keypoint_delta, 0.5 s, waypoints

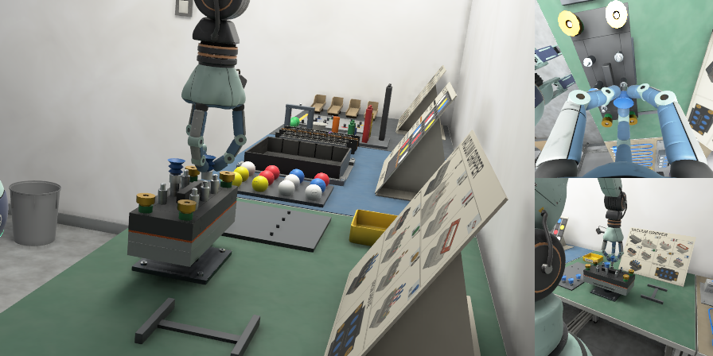R -68 230 986, 0 100 1, 62 1 -78, 14, tips 0 -14 145, 12 7 145, -15 8 145. Base. Camera 401, 3 24 97, 99 -10 0

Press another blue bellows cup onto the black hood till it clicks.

R500507500508500490492500510t500515492i479489486m521488487
